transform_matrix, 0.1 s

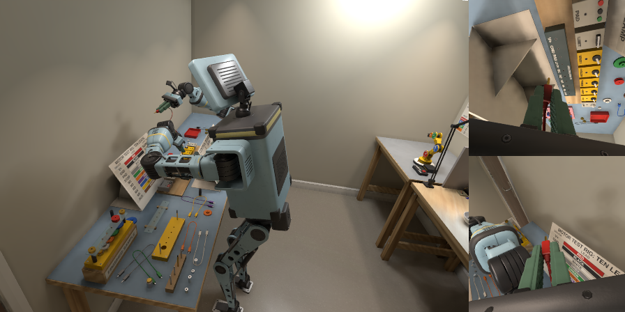R 556 -64 486, 27 87 -42, 95 -31 -3, 11. L 459 -113 243, -13 -51 -85, 96 -26 1, 11. Base. Camera -261 1066 995, 27 -83 -49, -93 -35 8
right matrix: 0.158 0.950 0.268 0.556 0.385 -0.310 0.869 -0.064 0.909 -0.034 -0.415 0.486; gripper: 0.011
left matrix: 0.228 0.965 -0.132 0.459 0.820 -0.264 -0.508 -0.113 -0.525 0.007 -0.851 0.243; gripper: 0.011
base: 0.000 0.000 0.000

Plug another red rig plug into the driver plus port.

right matrix: 0.160 0.951 0.266 0.557 0.388 -0.309 0.868 -0.066 0.908 -0.036 -0.418 0.426; gripper: 0.000
left matrix: 0.229 0.964 -0.133 0.457 0.819 -0.265 -0.509 -0.114 -0.526 0.007 -0.850 0.186; gripper: 0.000
